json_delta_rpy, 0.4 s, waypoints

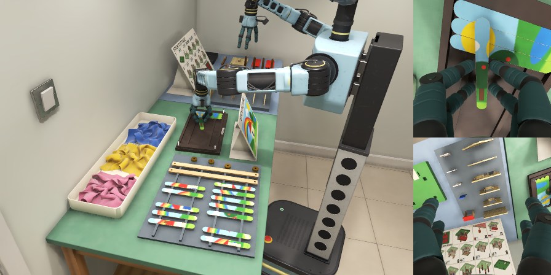R 495 -254 320, 0 0 -100, 0 100 0, 112, tips 19 -66 131, 19 66 131, -19 66 131, -19 -66 131. L 565 92 38, 5 -7 -100, -82 -57 0, 18, tips 18 17 131, 19 -17 131, -19 -18 131, -19 17 131. Base. Camera -69 1231 798, 39 -74 -56, -88 -48 2

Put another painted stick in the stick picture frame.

{"right": {"position": {"x": -0.1, "y": 0.1, "z": 0.1}}, "left": {"position": {"x": -0.8, "y": -0.2, "z": -2.9}, "rotation": {"roll": 0.0, "pitch": -0.1, "yaw": 0.0}, "grip": 0.07, "thumb": {"thumb_x": 0.0, "thumb_y": -5.0, "thumb_z": 0.0}, "index": {"index_x": 0.0, "index_y": 5.0, "index_z": 0.0}, "middle": {"middle_x": 0.0, "middle_y": 6.0, "middle_z": 0.0}, "ring": {"ring_x": 0.0, "ring_y": -5.0, "ring_z": 0.0}}, "base": {"forward": 0.1, "left": 0.0, "turn_left": 0.0}}
